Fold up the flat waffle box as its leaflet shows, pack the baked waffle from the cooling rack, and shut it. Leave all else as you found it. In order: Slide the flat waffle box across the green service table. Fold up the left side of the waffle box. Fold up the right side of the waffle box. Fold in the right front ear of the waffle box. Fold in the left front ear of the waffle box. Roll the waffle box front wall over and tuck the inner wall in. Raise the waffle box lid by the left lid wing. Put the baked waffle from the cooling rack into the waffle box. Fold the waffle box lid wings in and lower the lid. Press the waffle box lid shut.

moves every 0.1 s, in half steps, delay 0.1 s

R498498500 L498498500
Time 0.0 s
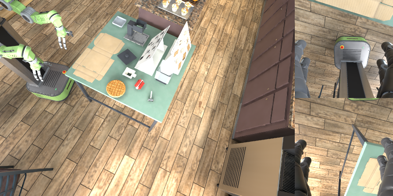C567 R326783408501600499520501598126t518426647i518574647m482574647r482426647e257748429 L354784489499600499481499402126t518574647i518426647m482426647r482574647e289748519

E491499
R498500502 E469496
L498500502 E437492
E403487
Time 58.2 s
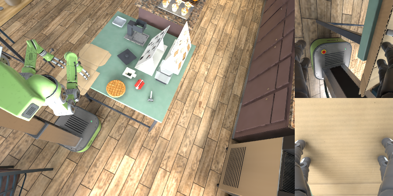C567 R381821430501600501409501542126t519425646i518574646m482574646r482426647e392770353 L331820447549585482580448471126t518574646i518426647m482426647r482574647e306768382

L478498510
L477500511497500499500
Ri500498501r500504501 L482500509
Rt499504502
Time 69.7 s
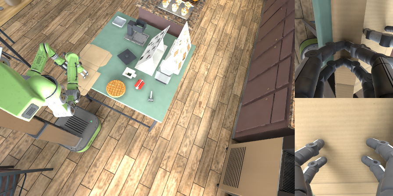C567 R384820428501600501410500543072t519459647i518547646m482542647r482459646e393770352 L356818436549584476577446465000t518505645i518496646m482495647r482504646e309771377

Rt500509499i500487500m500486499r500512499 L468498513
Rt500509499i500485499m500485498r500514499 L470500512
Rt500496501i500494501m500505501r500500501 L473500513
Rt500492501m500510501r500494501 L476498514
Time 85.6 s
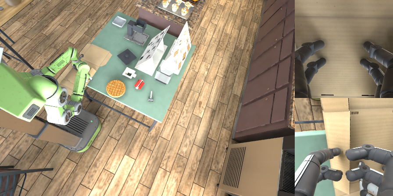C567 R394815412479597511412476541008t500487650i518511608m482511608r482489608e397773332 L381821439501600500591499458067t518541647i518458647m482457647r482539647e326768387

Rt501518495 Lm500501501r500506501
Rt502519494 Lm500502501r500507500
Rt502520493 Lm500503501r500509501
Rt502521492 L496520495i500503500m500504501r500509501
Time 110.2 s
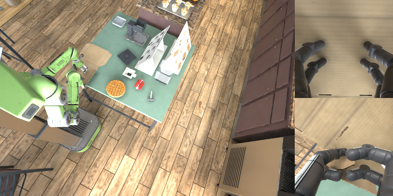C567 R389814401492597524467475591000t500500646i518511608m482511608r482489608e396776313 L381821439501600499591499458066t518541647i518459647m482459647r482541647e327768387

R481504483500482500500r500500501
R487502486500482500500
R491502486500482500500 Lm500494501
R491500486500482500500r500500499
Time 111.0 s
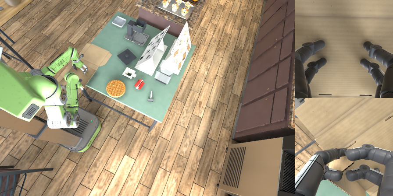C567 R384815395487597521445475580000t500500646i518511608m482511608r482489608e397775307 L381821439501600499591499458066t518541647i518459647m482459647r482541647e327768387

R495494485496478497500
R493488486492474493500
R494486487491472491500
R495484489491472491500 Lr500506501
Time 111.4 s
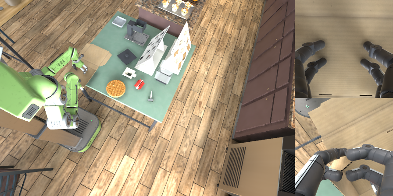C567 R383813391486598515430479569000t500500646i518511608m482511608r482489608e397774308 L381821439500600499591500458066t518541647i518459647m482459647r482541646e327768387

R500480496492476493500 Lm500494500
R508474503495478494500
R510470506495478494500
R510470506495478494500
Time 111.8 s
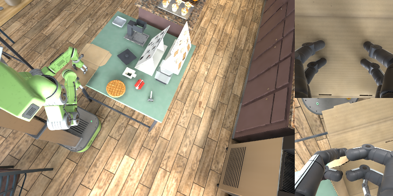C567 R383808390489599509418486556000t500500646i518511608m482511608r482489608e397770312 L381821439501600499591499458066t518541647i518459646m482459646r482541646e327768387

R510472506495478494500
R510474506497480493500
R507484505497488495500 Lm500495501
hold
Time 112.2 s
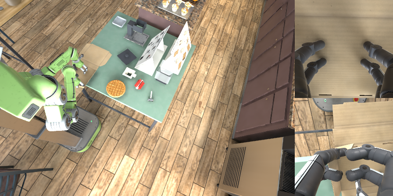C567 R385802391493600505410492543000t500500646i518511608m482511608r482489608e397766316 L381821439501600499591499458066t518541647i518459646m482459646r482541646e326768387

R500500500
hold
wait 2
Rt501496502i500501504m500501504r500499504 Li500501501
Rt504479507i500509521m500510522r500490522
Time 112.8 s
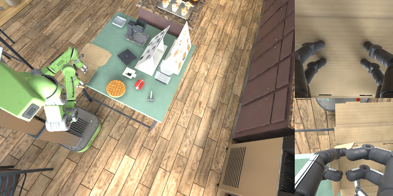C567 R386802391493600504410492543000t501500647i518511609m482511608r482489609e397766316 L381821439501600499591499458066t518541647i518459646m482459646r482541646e327768387

Rt509455507i500533537m500534537r500466537
Rt513443502i500550534m500550534r500450534 Lr500506501
Rt513448495i500553518m500553518r500447518
Rm500534503r500466503 Li500500501
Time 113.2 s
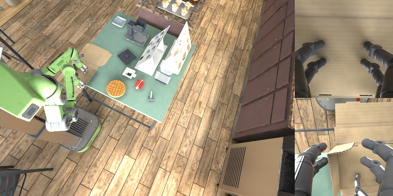C567 R386802391493600504410492543082t511451654i518549647m482549647r482451647e397766316 L381821439501600499591499458066t518541647i518459646m482459646r482541646e326768387

Rt505483494
Ri500505499m500505499r500495499
Lm500495502
R502498504499494498500t501503500i500497500m500498500r500502500 L494512496t500498499i500503500m500502500r500499500
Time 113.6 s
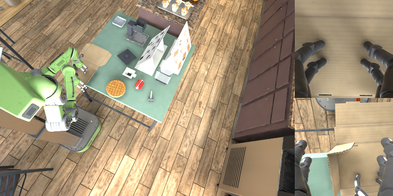C567 R386802391493600504410492543126t518426647i518574647m482574647r482427647e397766316 L381821439501600500591499458066t518541647i518459647m482459646r482541646e326768387

R503496507498486496500t500510502i500488503m500488503r500512503 L494498496t500492499i500511499m500511499r500489499
R505496511497482495500t500503500i500498500m500498500r500502500 L492482497t500485497i500521496m500521496r500477496
R505494511498480492500t500503500i500498499m500497499r500503499 L491468500t500476495i500534491m500534491r500465491
R503494512498478492500t500506499i500495498m500495498r500505498 L487462500502496499500t500482496i500523494m500523494r500477494
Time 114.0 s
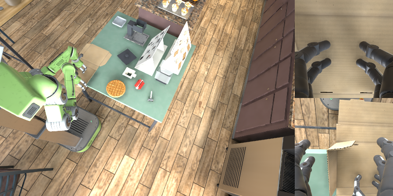C567 R387802393496600502406496533120t518432647i518568648m482568648r482432648e396764318 L380818439500600499591499458041t518530645i518473645m482473645r482527645e326768387

R503496512498478492500t500504501i500497501m500496501r500504501 L486462498500490500500t500508502i500487503m500488503r500513503
R503496516499478494500t500511502i500484503m500484503r500516503 L484462499500486500500t500512504i500480506m500481506r500519506
R503496521498476496500t500500499i500499499m500498499r500502499 L480462501500484500500
R502498523499474498500t500505498i500494498m500494498r500506498 L477464502498484501500t500499501i500497501m500497501r500503501
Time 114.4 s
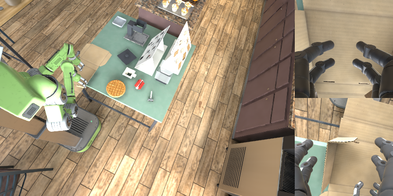C567 R388801397501600500401501515100t518441648i518557649m482557649r482443649e396761324 L377809439501600500594499467044t518530646i518471646m482471646r482529646e324765386

R501500526502474499500t500505498i500497497m500496497r500504497 L475468503498484501500
R502500528502474499500t500509500i500492499m500491499r500509499 L470474501500482500500t500496500i500504500m500504500r500496500
R501498526500472500500t500509500i500490500m500495500r500504500 L461482503501478502500t500495500i500504500m500504500r500496500
R501498526500472500500t500509500i500488500m500494500r500507500 L455490504501474502500i500504500m500504500r500496500
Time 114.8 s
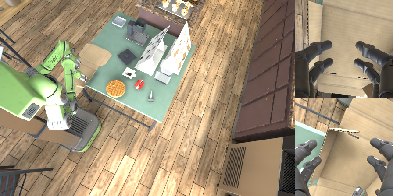C567 R388801403501600500400501495088t518448647i518552647m482551646r482449647e395760329 L370804440501600500598499480037t518526646i518473646m482473646r482527646e321762385

R500498529502474499500t500507500i500496500m500494500 L451498504498472501500t500496500i500504500m500504500r500496500
R501500530503474501500t500506500i500493500m500489500r500510500 L447500505498472501500t500496500i500509500m500509500r500492500
R501500530501472502500t500506500m500495500r500505500 L448498507500472500500t500496500i500504500m500504500r500491500
R504502531500472500500t500506500i500490500m500492500r500509500 L449498504501472502500t500491500i500508500m500508500r500489500
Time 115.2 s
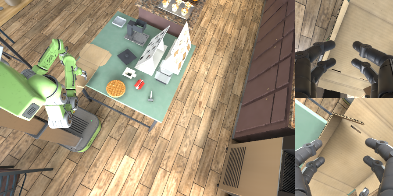C567 R389801409500600500403501475071t518457647i518543647m482543646r482457647e395759335 L359803442502600499600498501025t518521646i518480646m482480646r482520646e317763383

R502502532502472499500t500506500i500490500r500505500 L448500503501472502500t500496500i500504500m500504500r500496500
R499502531502474499500t500509500i500488500m500490500r500510500 L450500502501472502500t500496500i500504500m500504500r500496500
R497504530502474499500t500511500i500495500m500489500r500511500 L455498499500472500500t500496500i500504500m500504500r500496500
R498506532500472500500t500512500i500495500m500488500r500512500 L462500494498472501500i500504500m500504500
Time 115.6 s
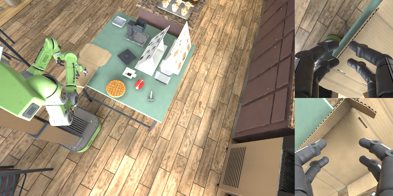C567 R389802416501600500410501456050t518467647i518532647m482534646r482466647e395758342 L349803443502600500598498522014t518515646i518484646m482485646r482513646e313764379

R500506533500472500500t500505500i500494500m500495500r500505500 L466502490498472501500t500496500i500504500m500504500r500496500
R503506534503474501500t500505500m500495500r500505500e499490529 L472504482501470502500t500496500i500504500m500504500r500496500
R503506534503474501500i500494500m500496500r500504500 L478506477501470502500t500496500i500504500m500504500r500496500
R500506533502472499500t500507498i500491498m500490498r500510498 L481506474500470500500t500496500i500504500m500504500r500496500
